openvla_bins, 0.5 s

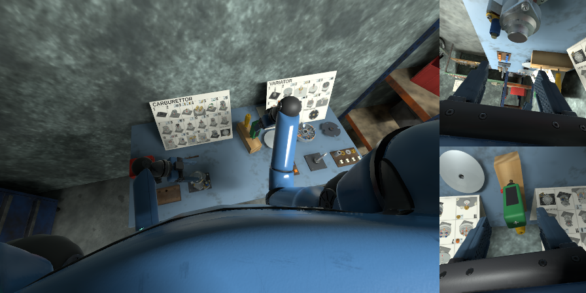R 208 -96 796, -13 17 98, -93 32 -18, 70. L -116 111 770, 75 16 64, -20 -87 45, 70. Base. Camera 930, 0 -46 -89

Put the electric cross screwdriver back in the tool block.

done
